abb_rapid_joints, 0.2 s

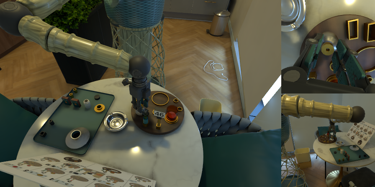R joints 82 42 76 108 79 74 -146, 677 -134 824, -1 1 -100, -55 83 1, 31. Torso joints 716. Camera 1170 -229 1431, -68 13 -72, 22 98 -3
MoveAbsJ [82.1,42.3,76.0,107.7,78.9,73.5,-146.1], vmax, fine, tool0;
g_MoveTo 31.2;
Set_torso [715.9];

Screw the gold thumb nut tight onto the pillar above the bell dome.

MoveAbsJ [82.1,42.3,75.9,107.6,78.9,73.5,-146.2], vmax, fine, tool0;
g_MoveTo 17.2;
